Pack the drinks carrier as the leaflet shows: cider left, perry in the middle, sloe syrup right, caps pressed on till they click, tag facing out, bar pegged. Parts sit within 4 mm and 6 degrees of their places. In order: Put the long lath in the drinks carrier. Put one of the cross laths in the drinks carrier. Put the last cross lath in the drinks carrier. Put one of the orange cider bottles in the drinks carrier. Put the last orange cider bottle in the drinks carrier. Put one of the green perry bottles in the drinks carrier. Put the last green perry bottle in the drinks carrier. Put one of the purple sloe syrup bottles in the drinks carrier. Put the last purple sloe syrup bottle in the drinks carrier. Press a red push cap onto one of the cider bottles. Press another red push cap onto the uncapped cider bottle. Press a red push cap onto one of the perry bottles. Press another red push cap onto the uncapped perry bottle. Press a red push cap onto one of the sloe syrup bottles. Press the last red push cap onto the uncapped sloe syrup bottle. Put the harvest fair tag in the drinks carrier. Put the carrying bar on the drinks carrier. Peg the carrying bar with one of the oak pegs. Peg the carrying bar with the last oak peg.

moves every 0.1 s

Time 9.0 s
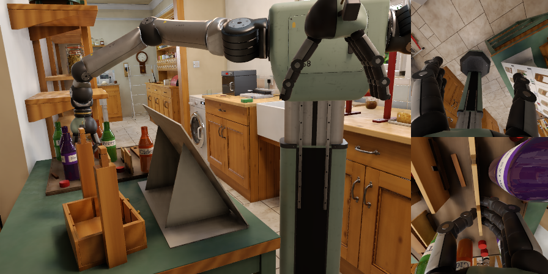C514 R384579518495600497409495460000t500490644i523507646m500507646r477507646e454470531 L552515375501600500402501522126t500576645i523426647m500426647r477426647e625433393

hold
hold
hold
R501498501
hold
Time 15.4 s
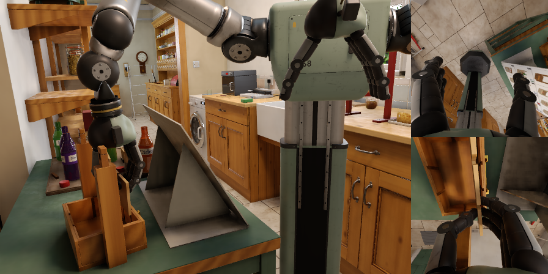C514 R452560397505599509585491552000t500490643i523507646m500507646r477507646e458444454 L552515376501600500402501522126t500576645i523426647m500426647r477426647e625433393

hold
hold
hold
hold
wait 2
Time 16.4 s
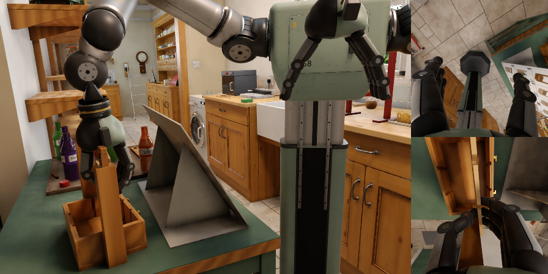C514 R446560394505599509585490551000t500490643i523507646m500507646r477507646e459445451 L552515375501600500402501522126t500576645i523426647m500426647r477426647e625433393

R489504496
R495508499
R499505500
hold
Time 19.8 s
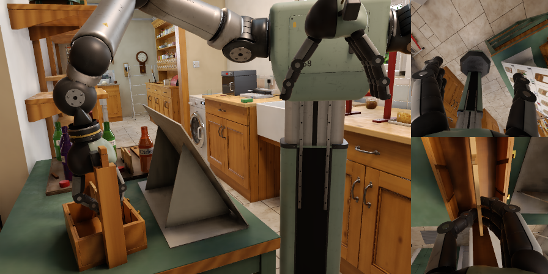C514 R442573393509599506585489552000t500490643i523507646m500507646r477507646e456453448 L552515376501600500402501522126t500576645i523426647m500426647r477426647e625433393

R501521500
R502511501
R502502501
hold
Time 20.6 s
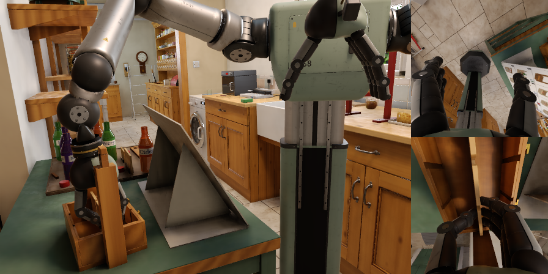C514 R442579392508600505585490552000t500489644i523507646m500507646r477508646e455457446 L552515375501600500402501522126t500576645i523426647m500426647r477426647e625433393

R501497501
hold
R501497501t500500499i500501500m500501500r500501500
Rt500498500i500503500m500503500r500503500
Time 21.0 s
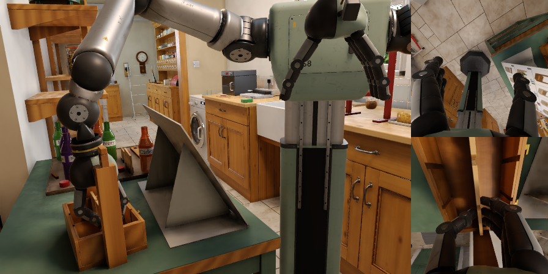C514 R442579393508600505585490552004t500487644i523509646m500509646r477509646e455456447 L552515375501600500402501522126t500576645i523426647m500426647r477426647e625433393

Rt500494500i500508500m500508500r500508500
Rt500493501i500507500m500507500r500507500
Rt500495501
R502497501
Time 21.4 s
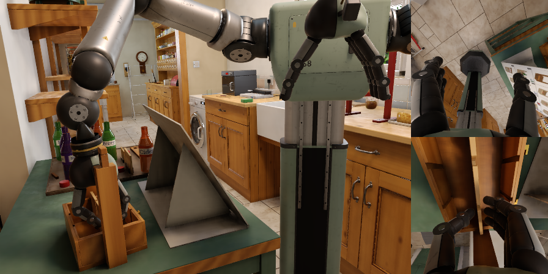C514 R442578393508600505585490552016t500482644i523516646m500516646r477516646e455456447 L552515375501600500402501522126t500576645i523426647m500426647r477426647e625433393

R502485501t500496500i500504500m500504500r500504500
R501470501t500497500
R501460501
R502455502
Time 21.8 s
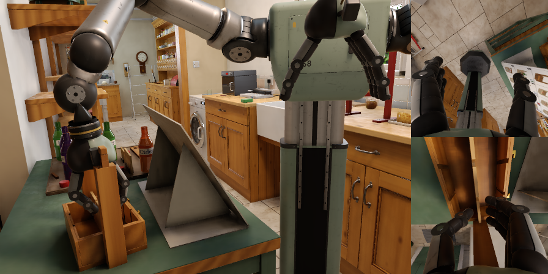C514 R442568392508600505585491552023t500479645i523520646m500520646r477520646e456450451 L552515375501600500402501522126t500576645i523426647m500426647r477426647e625433393

R503454505501501500500
R503455509
R505462521500501501500t500499500
R508471534500502501500
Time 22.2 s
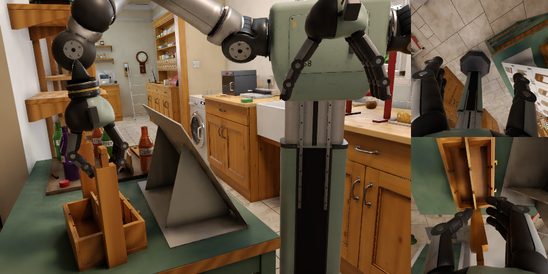C514 R443549397508600505586491551024t500478645i523520646m500520646r477520646e458439460 L552515375501600500402501522126t500576645i523426647m500426647r477426647e625433393

R510483546
R510493553500502500500
R507500556
R502503555501501500500
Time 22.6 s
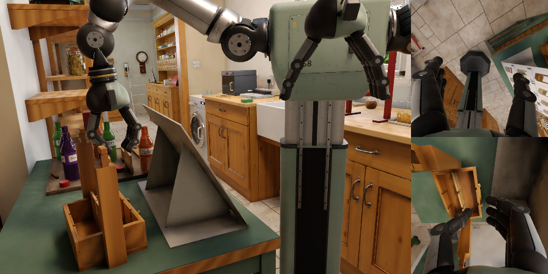C514 R446545419508600503587492548024t500478645i523520646m500520646r477520646e454438483 L552515376501600500403501522126t500576645i523426647m500426647r477426647e625433393

R495505553501502501500
R489508552
R484509552500502500500
R481510551500502500500
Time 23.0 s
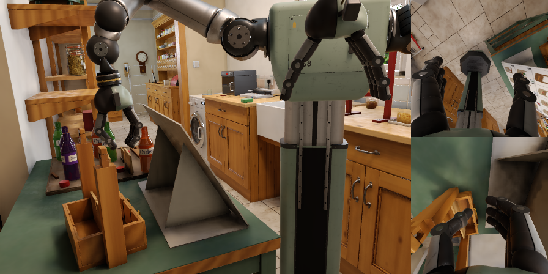C514 R440549441507600503589492546024t500478645i523520646m500520646r477520646e454440503 L552515375501600500402501522126t500576645i523426647m500426647r477426647e625433393

R479510550501502501500
R478510550
R478510550500501501500
R478510550500502501500
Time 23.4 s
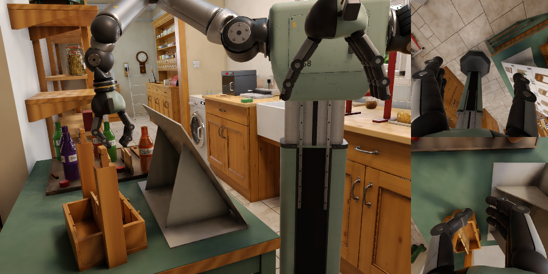C514 R430554462507600503590492544024t500478645i523520646m500520646r477520646e459438513 L552515375501600500402501522126t500576645i523426647m500426647r477426647e625433393

R478510550500502501500
R478510550500502501500
R479510549
R480511548500501501500
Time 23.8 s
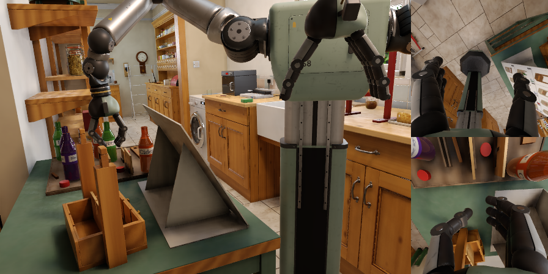C514 R419559484506600503591493541024t500478645i523520646m500520646r477520646e462437519 L552515376501600500402501522126t500576645i523426647m500426647r477426647e625433393

R482511541500501501500
R486512532
R493516518
R498518508
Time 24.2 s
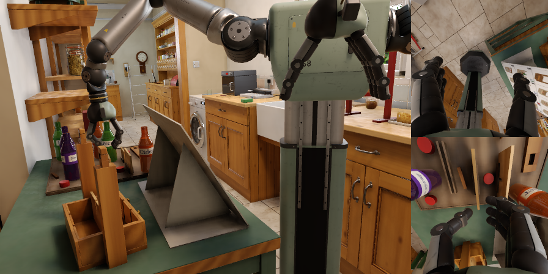C514 R412565497506600502591493540024t500478645i523520646m500520646r477520646e460440520 L552515376501600500402501522126t500576645i523426647m500426647r477426647e625433393

R501512503
R501503501
hold
hold
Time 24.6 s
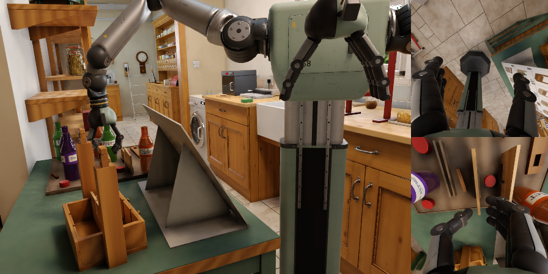C514 R412568498506600503591494540024t500478645i523520646m500520646r477520646e459442520 L552515375501600500402501522126t500576645i523426647m500426647r477426647e625433393

hold
hold
hold
R500504500t500503500i500497500m500497500r500497500
R500508501t500504500i500496500m500495500r500496500
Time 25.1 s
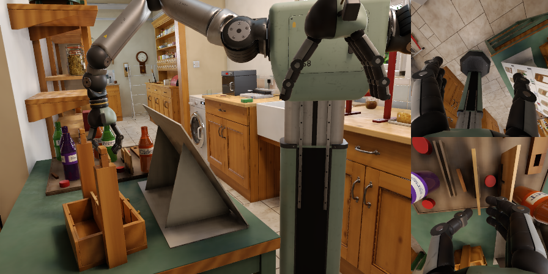C514 R412569498506600503591494540024t500478645i523520646m500520646r477520646e458443520 L552515375501600500402501522126t500576645i523426647m500426647r477426647e625433393

R500512501t500504500r500496500
R501513500t500504500i500496500m500495500r500496500
R501511500t500504500i500496500m500495500r500496500
R501507501t500504500i500496500m500495500r500496500
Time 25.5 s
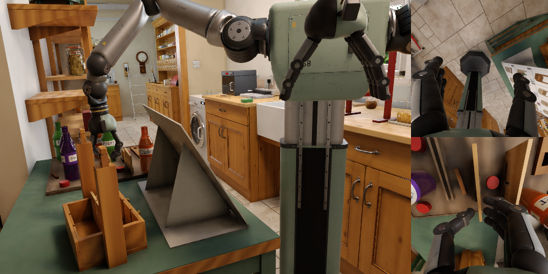C514 R411574498506600503591493541013t500483645i523515646m500514647r477515646e456446519 L552515375501600500402501522126t500576645i523426647m500426647r477426647e625433393

R501503501t500504500i500496500m500495500r500496500 L502499501
Rt500504500i500496500m500495500r500496500
Rt500504500i500496500m500495500r500496500
Rt500504500i500496500m500495500r500495500
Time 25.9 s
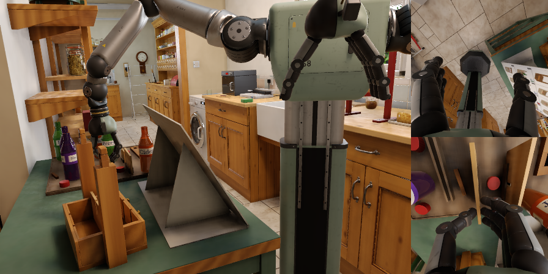C514 R411575498506600503591494540004t500487645i523510646m500509647r477510646e456447519 L552515375501600500402501522126t500576645i523426647m500426647r477426647e625433393

Rt500499500i500496500m500500499r500495500
Ri500496500m500500499r500495500
Rt500501500i500500499m500498500r500499500
Rt500514494i500495497m500492497r500495497
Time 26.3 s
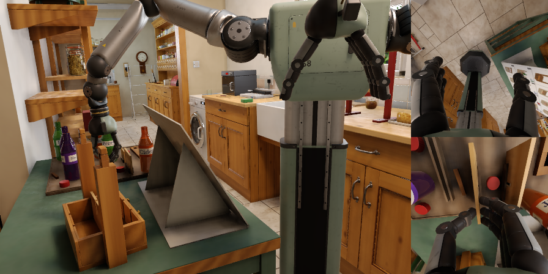C514 R411575498506600503591494540004t500486645i523508646m500508647r477507647e456447519 L552515376501600500402501522126t500576645i523426647m500426647r477426647e625433393

Rt500525487i500490495m500486494r500489494
R501495501t500531481i500485493m500482491r500484491
R501491501t500529482r500484492
R501486501t500528483i500485493
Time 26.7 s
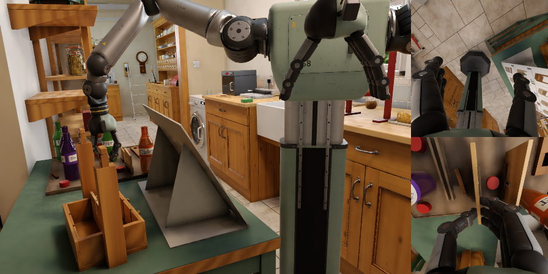C514 R411573498506600503591494541000t500490644i523507646m500507646r477507646e456446519 L552515375501600500402501522126t500576645i523426647m500426647r477426647e625433393

R502482501
R502482501
R501485501
R501491501
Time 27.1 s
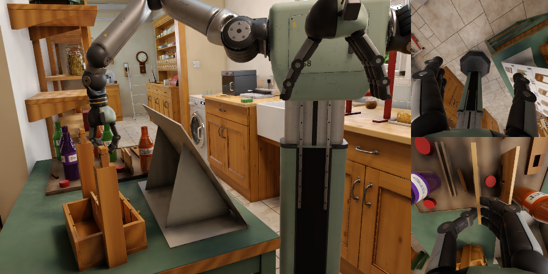C514 R411567498506600503591494540000t500490644i523507646m500507646r477507646e459442520 L552515375501600500402501522126t500576645i523426647m500426647r477426647e625433393

R501496500
hold
hold
R508495489
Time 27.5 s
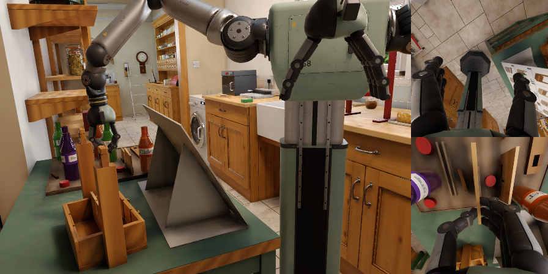C514 R411566497506600503591494540000t500490644i523507646m500507646r477507646e459441519 L552515376501600500402501522126t500576645i523426647m500426647r477426647e625433393

R515491475
R522488463
R526487454500501500500
R529485450
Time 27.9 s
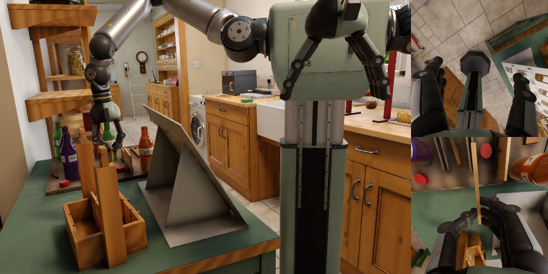C514 R422561480505600503592494540000t500490644i523507646m500507646r477507646e460439518 L553515375501600500402501522126t500576645i523426647m500426647r477426647e625433393

R529485449
R528485449
R529485449
R529485449500505500500
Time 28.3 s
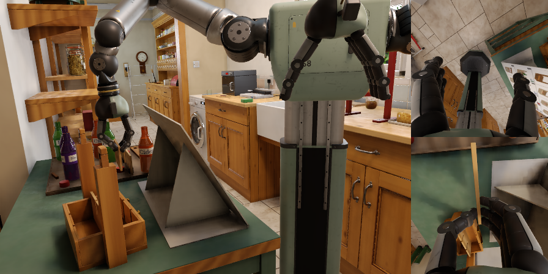C514 R434555457505600503592494539000t500490644i523507646m500507646r477507646e458440513 L552515375501600500402501522126t500576645i523426647m500426647r477426647e625433393

R529486449500512499500
R527485449501521499500
R523484448502527499500
R515484449501530499500m500481491e483518465
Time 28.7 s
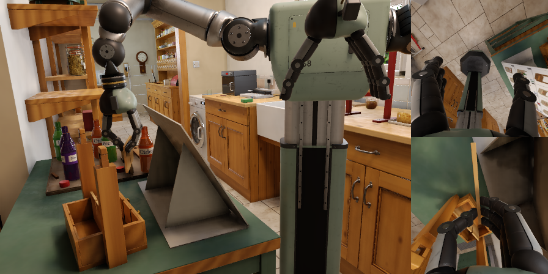C514 R445549435507600503600493506000t500490644i523507646m500507646r477507646e450447503 L552515375501600500402501522126t500576645i523426647m500426647r477426647e625433393

R506485450501531499500e489508460
R497484451501532498500e496497455
R489484451501532498500
R482484452500532498500
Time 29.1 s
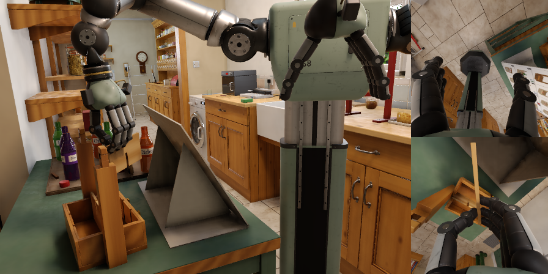C514 R443543413510600502591492459000t500490644i523507646m500507647r477507646e449447484 L552515375501600500402501522126t500576645i523426647m500426647r477426647e625433393

R477486454500531498500
R474493458500529498500
R476502463500526498500
R482516473500522499500
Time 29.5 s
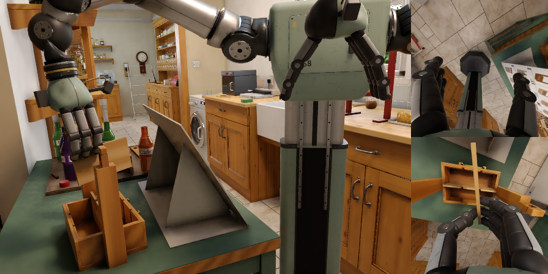C514 R433542394513599498566490425000t500490644i523507646m500507647r477507646e452446465 L552515375501600500402501522126t500576645i523426647m500426647r477426647e625433393

R489528483500519500500
R495531493499513500500
R499526500499507500500
R501515502
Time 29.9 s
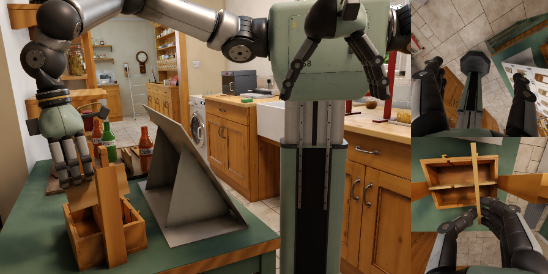C514 R431555391513599497552490415000t500490644i523507646m500507647r477507646e451454460 L552515376501600500402501522126t500576645i523426647m500426647r477426647e625433393

hold
R502499501
hold
hold
hold
